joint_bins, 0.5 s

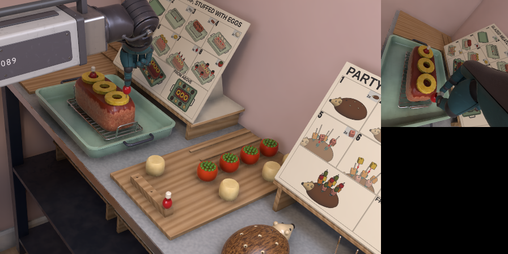R joints -8 95 32 30 -73 -57, 593 175 184, 0 -1 -100, 47 88 -1, 0, tips 17 38 122, 17 59 122, 7 33 70, -8 29 64, -17 31 56. Torso joints 704. Base. Camera 82 -802 731, 51 69 -52, 84 -53 12

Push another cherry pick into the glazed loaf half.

96 127 138 114 146 160 0 128 128 128 128 128 128 128 128 128 128 128 128 128 128 128 128 128 128 128
